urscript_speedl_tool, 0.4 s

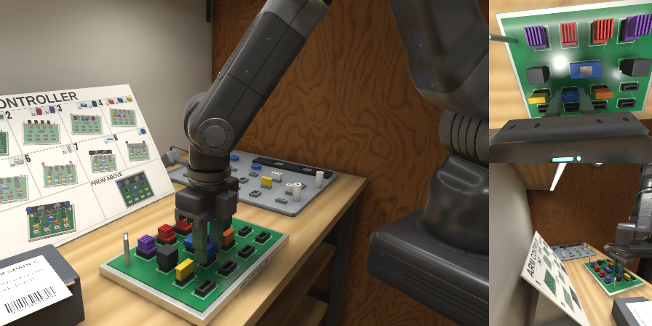R -48 333 520, 0 100 0, 52 0 85, 30. Base. Camera 375, 1 32 95, 100 -4 0

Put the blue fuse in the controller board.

speedl(in_tool([-0.001, 0.001, -0.001, 0.00, -0.01, 0.02]), a=5)
rq_move(156)
set_base([0.000, 0.000, 0.000])
